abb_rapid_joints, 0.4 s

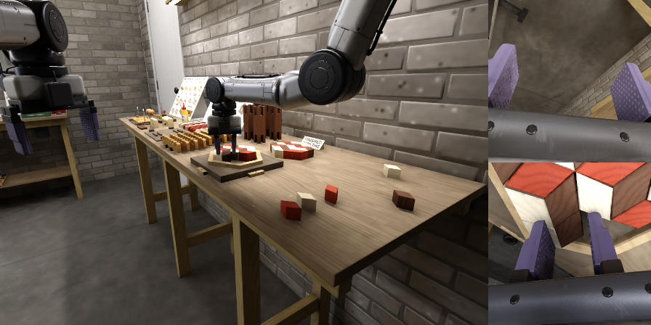R joints 16 3 9 74 0 -91 43, 494 -313 61, 0 0 -100, -80 -61 0, 36. L joints 39 19 -54 85 41 -96 48, 517 106 178, 0 0 -100, 0 -100 0, 94. Torso joints 775. Base. Camera 0 294 274, 55 -78 -31, -82 -57 -3
T_ROB_R: MoveAbsJ [16.1,2.8,9.4,74.2,0.2,-90.6,42.8], vmax, fine, tool0;
T_ROB_R: g_MoveTo 35.5;
T_ROB_L: MoveAbsJ [38.9,19.1,-54.2,85.1,41.5,-95.6,47.7], vmax, fine, tool0;
T_ROB_L: g_MoveTo 94.0;
Set_torso [774.8];
Set_base [0.0,0.0,0.0];

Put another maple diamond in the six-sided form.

T_ROB_R: MoveAbsJ [13.1,2.1,9.2,80.9,0.1,-94.1,43.0], vmax, fine, tool0;
Set_base [0.1,0.0,0.0];
